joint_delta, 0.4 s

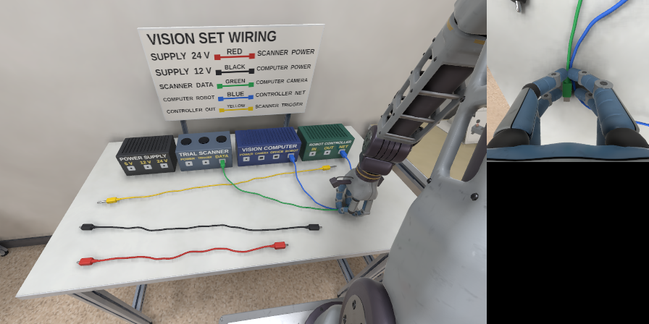R joints 29 27 135 1 18 -28, 611 -186 860, 0 0 -100, 100 -4 0, 0, tips 18 -7 148, 18 7 148, -18 19 147, -18 -18 147. Torso joints 416. Base. Head -7 43. Camera 291 180 1392, 73 -9 -68, -12 -99 0

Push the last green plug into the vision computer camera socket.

R500501500498499502500t500534476i500454463m500456471r500545471 B500500500 E500500
